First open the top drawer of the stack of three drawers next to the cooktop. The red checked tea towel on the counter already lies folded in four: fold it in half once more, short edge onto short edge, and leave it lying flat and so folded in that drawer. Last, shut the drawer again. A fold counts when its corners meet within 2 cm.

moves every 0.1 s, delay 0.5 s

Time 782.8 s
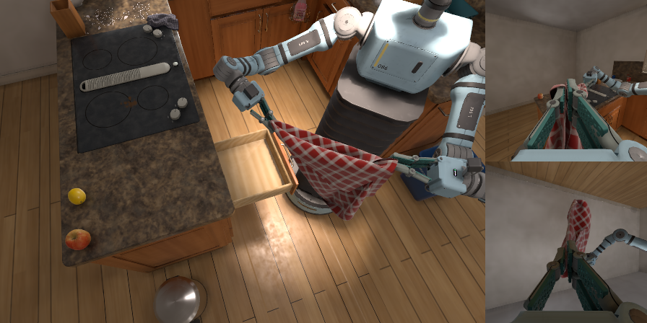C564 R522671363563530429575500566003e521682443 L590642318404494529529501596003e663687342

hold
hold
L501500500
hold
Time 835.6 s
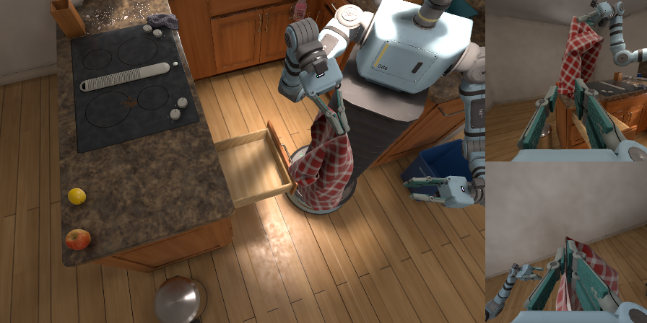C564 R554625332536535413411540478002e540663397 L623680314401491504504500600029e707706363

hold
hold
hold
hold
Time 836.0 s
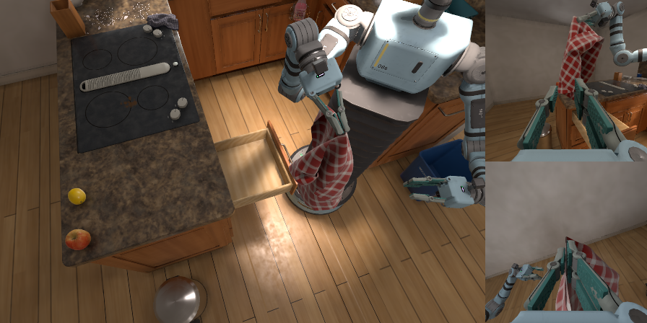C564 R554625332536535413411540478002e540663397 L623680314401491504504500600029e707706363

L498493506500499504500
L496487511500499509500
L494483515500499512500
L493482516500499513500
L493481516500498513500
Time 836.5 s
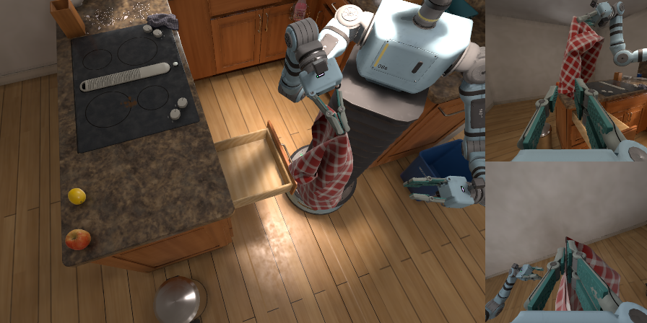C564 R554625332536535413411540478002e540663397 L623680314401491504504500600029e707706363

L493481515500498513500
L493481516500499513500
L493481516500499513500
L493484515500499512500
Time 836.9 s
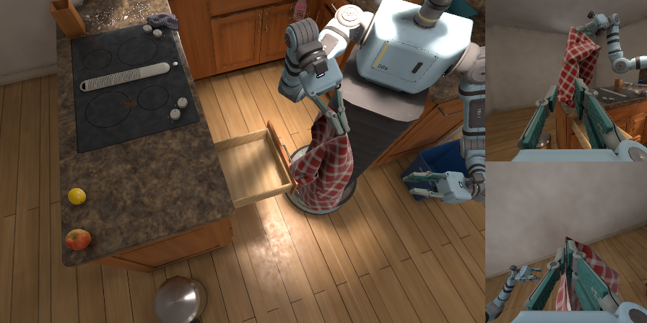C564 R554625332536535414411540478002e540663397 L622676318402481503503501600029e707708366

L494486512499499510500
L497491507500500506500
hold
hold
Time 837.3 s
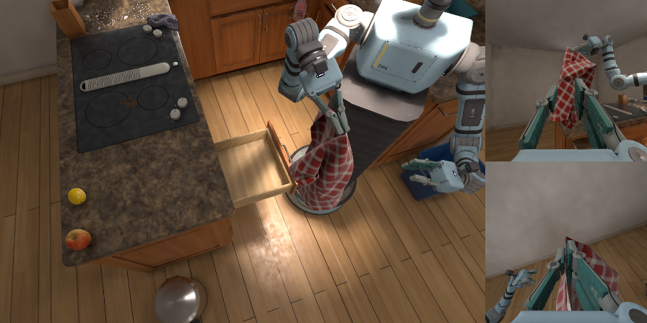C564 R554625332536535413411540478002e540663397 L619668325407463500500501600029e703713371

hold
hold
hold
hold
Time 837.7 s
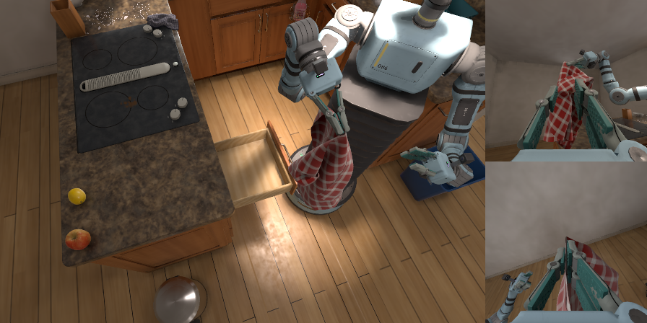C564 R554625332536534413411540478002e540663397 L616662330413450499498500600029e696717376

hold
hold
hold
hold
